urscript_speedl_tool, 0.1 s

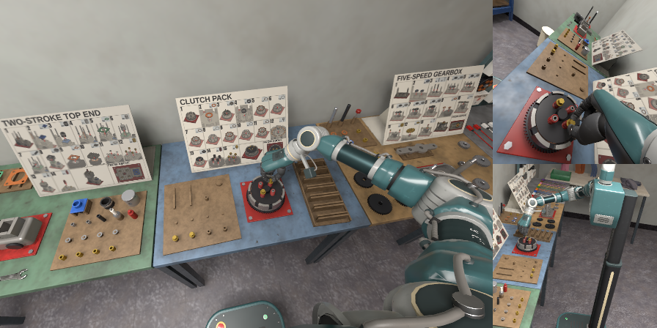R 85 627 401, 1 100 0, -100 1 3, 0, tips 14 37 124, 16 58 125, 7 44 71, -10 40 63, -21 39 57. Base. Head -11 53. Camera 1527, 0 80 60, 100 0 0

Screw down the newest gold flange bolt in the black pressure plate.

speedl(in_tool([0.001, 0.004, 0.000, -0.01, -0.01, 0.98]), a=5)
rq_move(255)
set_thumb([0.000, 0.000, 0.000])
set_index([0.000, 0.000, 0.000])
set_middle([0.000, 0.000, 0.000])
set_ring([0.000, 0.000, 0.000])
set_little([-0.002, 0.001, -0.010])
set_base([0.000, 0.000, 0.00])
set_head([0.00, 0.00])
